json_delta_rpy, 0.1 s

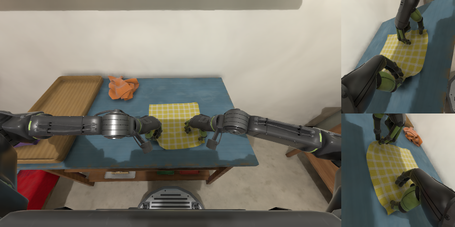R 383 -108 776, 3 3 -100, 65 76 4, 47, tips 15 16 124, 23 78 125, 6 77 125, -10 40 66, -22 39 60. L 356 71 804, 0 0 -100, -75 66 0, 0, tips 16 -42 123, 24 -55 125, 6 -55 124, -10 -43 56, -22 -42 51. Base. Head 0 51. Camera 96 0 1292, 62 0 -78, 0 -100 0

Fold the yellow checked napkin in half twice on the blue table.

{"right": {"position": {"x": -0.2, "y": -0.4, "z": -0.5}, "grip": 0.37, "thumb": {"thumb_x": 0.4, "thumb_y": 5.4, "thumb_z": -0.6}, "index": {"index_x": 0.0, "index_y": -3.0, "index_z": -0.5}, "middle": {"middle_x": 0.1, "middle_y": -3.9, "middle_z": -0.4}, "ring": {"ring_x": 0.0, "ring_y": 0.0, "ring_z": -2.1}, "little": {"little_x": 0.3, "little_y": 0.3, "little_z": -1.5}}}
